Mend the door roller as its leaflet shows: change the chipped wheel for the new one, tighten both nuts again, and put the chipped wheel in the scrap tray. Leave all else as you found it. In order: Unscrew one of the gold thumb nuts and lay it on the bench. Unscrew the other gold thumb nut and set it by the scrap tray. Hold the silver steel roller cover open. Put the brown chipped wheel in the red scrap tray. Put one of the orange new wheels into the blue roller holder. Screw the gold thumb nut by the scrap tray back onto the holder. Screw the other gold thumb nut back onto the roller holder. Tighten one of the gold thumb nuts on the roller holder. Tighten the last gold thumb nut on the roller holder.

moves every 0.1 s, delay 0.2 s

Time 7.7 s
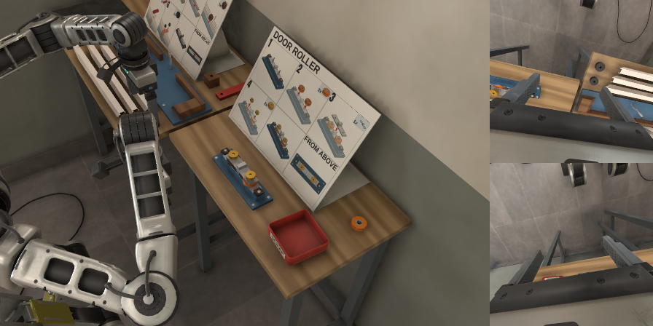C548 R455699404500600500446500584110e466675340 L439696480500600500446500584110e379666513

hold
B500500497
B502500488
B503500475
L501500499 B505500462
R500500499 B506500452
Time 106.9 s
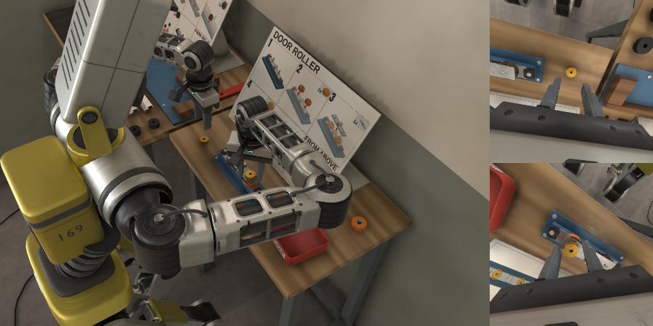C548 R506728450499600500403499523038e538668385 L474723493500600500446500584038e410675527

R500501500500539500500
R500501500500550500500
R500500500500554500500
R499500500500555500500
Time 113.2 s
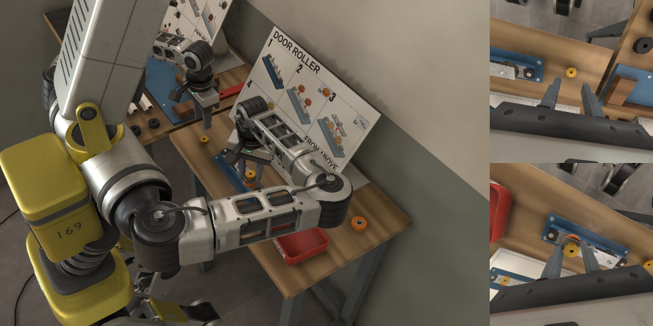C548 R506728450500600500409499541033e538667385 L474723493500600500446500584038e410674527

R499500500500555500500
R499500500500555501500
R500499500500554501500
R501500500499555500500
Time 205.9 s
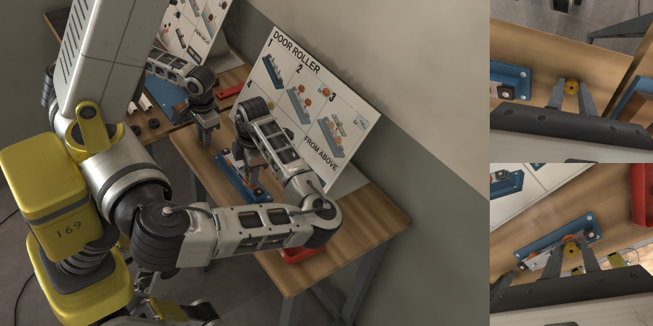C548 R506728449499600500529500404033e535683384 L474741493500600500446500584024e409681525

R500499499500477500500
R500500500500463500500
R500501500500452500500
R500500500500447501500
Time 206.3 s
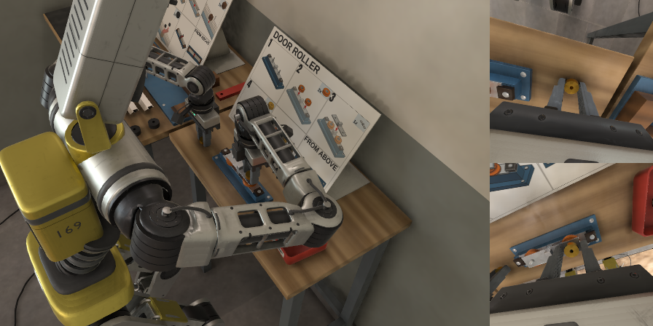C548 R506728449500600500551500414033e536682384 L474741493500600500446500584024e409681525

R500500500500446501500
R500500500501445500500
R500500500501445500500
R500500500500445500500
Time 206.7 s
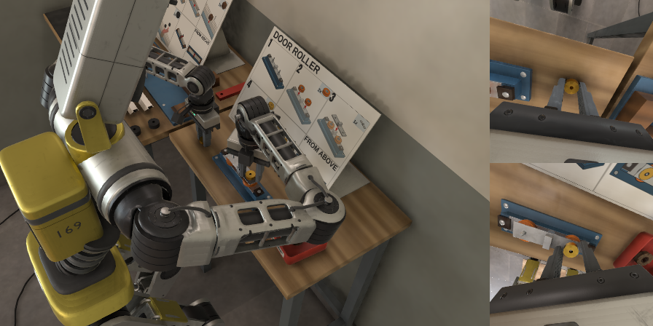C548 R506728450500600500597500477033e536678384 L474741493500600500446500584024e409681525

R500499500500445500500
R499500500500445500500
R500500500500446500500
R500500500500446500500
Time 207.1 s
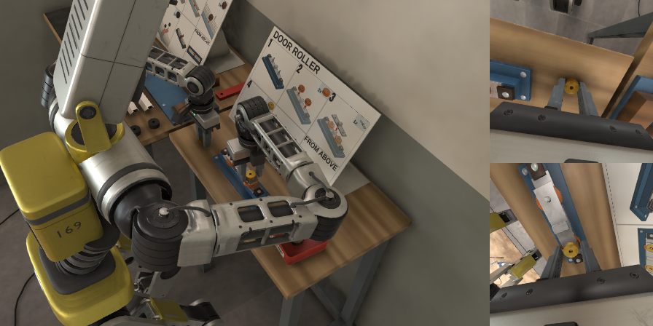C548 R506728449500600500582500557033e537676384 L474741493500600500446500584024e409681525

R501500500500445500500
R500500500500445500500
R500500500500445500500
R500500500500445500500
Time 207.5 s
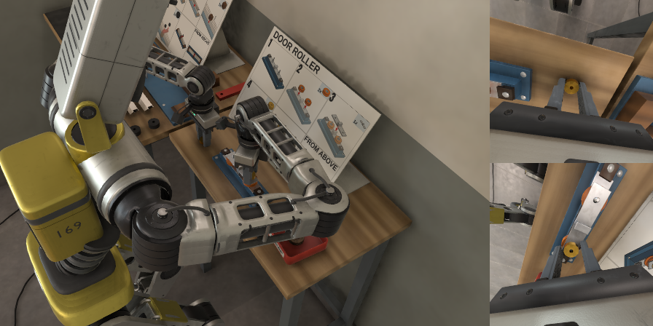C548 R506728450500600500524500597033e537674384 L474741493500600500446500584024e409681525

R500500500500446500500
R500500500500446500500
R500500500500446500500
R500500500500453500500
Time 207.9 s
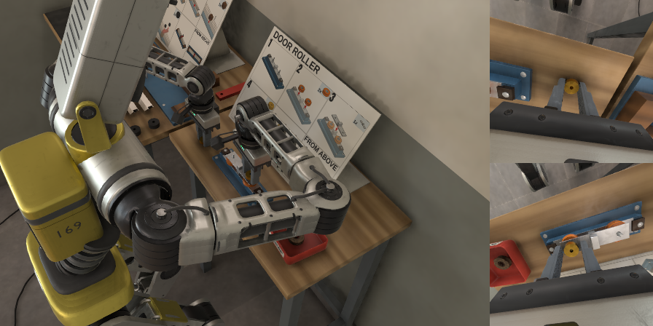C548 R506728450500600500437500578033e538671385 L474741493500600500446500584024e409681525

R500500500500464500500
R500500500500479500500
hold
R500500500500499500500
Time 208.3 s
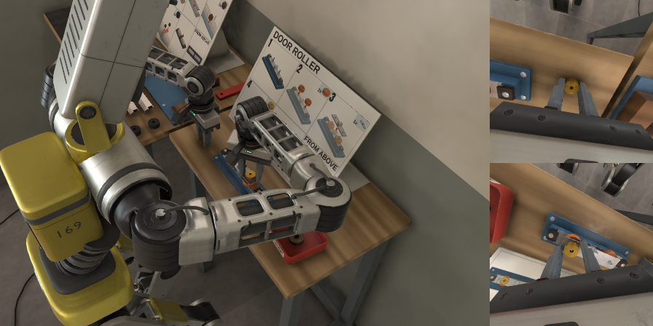C548 R506728450500600500404500529033e538670385 L474741493500600500446500584024e409681525

hold
R500500500500500500487
hold
hold
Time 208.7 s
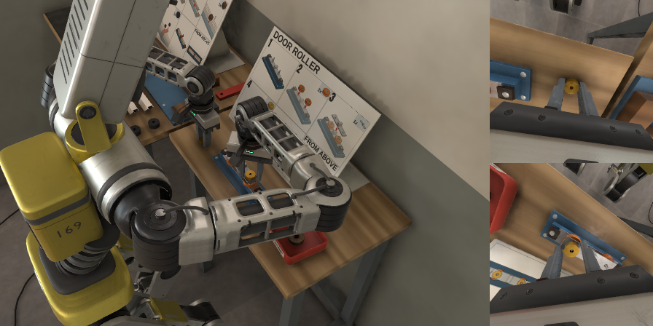C548 R506728450500600500402500522024e538670385 L474741493500600500446500584024e409681525

hold
R501500500500500500495
hold
R501501500500501500500
R501501500500511500500
R501501500500523500500
R501501500500537500500
R501501500500549500500
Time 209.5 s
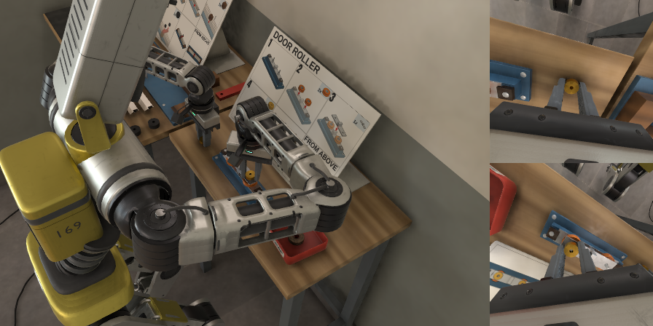C548 R506728450500600500406500533024e538670385 L474741493500600500446500584024e409681525

R501501500500554500500
R501501500500555500500
R501501500500555500500
R500501500500555500500
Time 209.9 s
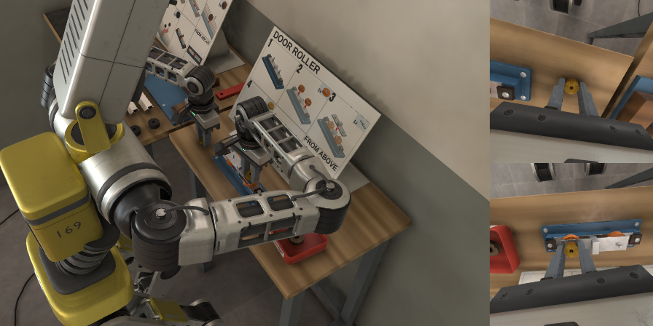C548 R506728450500600500451500587024e538672384 L474741493500600500446500584024e409681525

R500501500500555500500
R500501500500555500500
R500501500500555500500
R501501500500555501500
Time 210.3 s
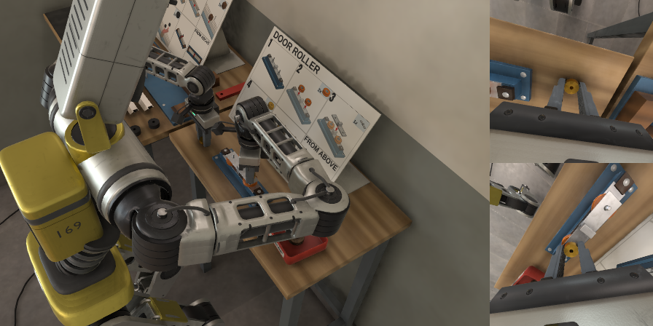C548 R506728450500600500522500598024e537674384 L474741493500600500446500584024e409681525

R501501500500555501500
R501501500500555500500
R501501500500555500500
R501501500500554500500
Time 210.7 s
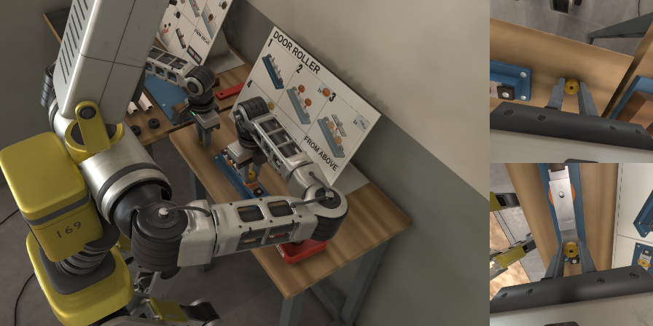C548 R506728449499600500587500550024e537677384 L474741493500600500446500584024e409681525

R501501500499554500500
R501501500499555500500
R501501500500555500500
R501501500500554500500
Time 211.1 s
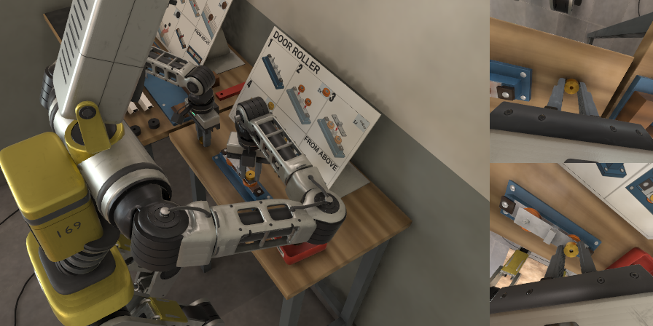C548 R506728449500600500596500470024e536680384 L474741493500600500446500584024e409681525

R501501500500547500500
R501501500500536500500
R501501500500521500500
R501501500500508500500
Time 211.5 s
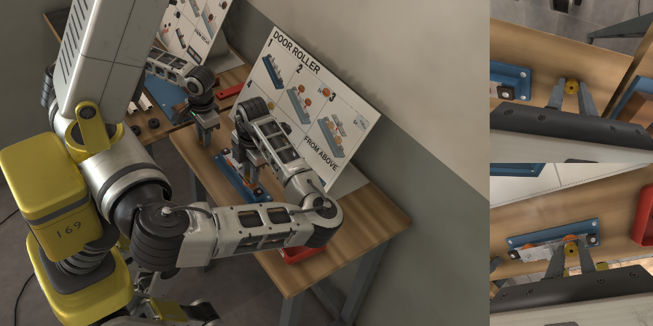C548 R506728449500600500541500409024e535683384 L474741493500600500446500584024e409681525

hold
hold
R501500500500500500514
R501500500500500500509
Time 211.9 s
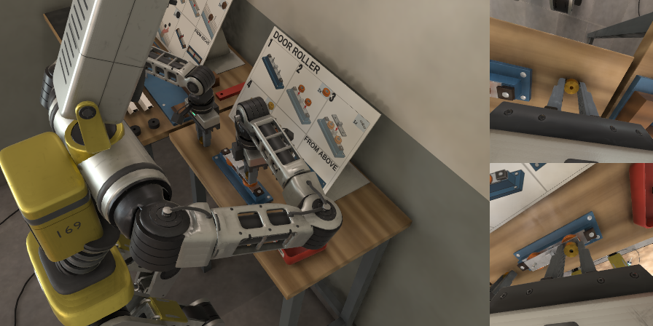C548 R506728449500600500529500404024e535684384 L474741493500600500446500584024e409681525

hold
hold
R500499500500495500500
R500500500500483500500
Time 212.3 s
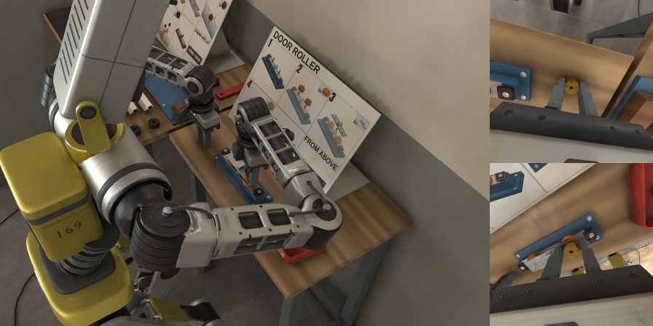C548 R506728449500600500529500404033e535684384 L474741493500600500446500584024e409681525

R500500500500470500500
R500500500500458500500
R499500500500449500500
R500500500500446500500
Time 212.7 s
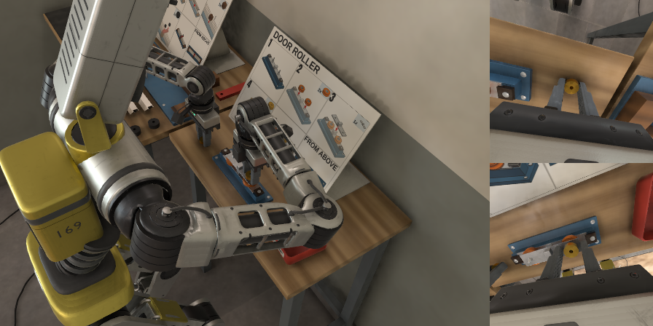C548 R506728449500600500551500414033e535682384 L474741493500600500446500584024e409681525

R500500500500446500500
R500500500501446500500
R500500500500446500500
R500500500500446500500
